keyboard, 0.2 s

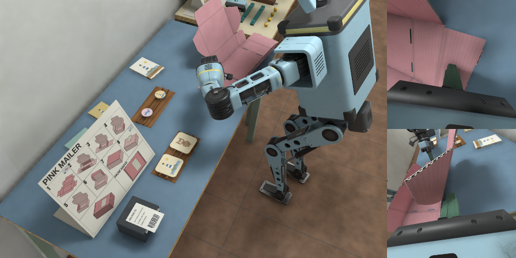R 195 1118 1700, -38 50 -78, -87 8 48, 0. L 110 1226 1284, 19 95 26, -55 32 -77, 0. Base. Camera 2041, 0 77 64, 100 0 0

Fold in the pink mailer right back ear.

R> d20 f10 w19 i2 l2
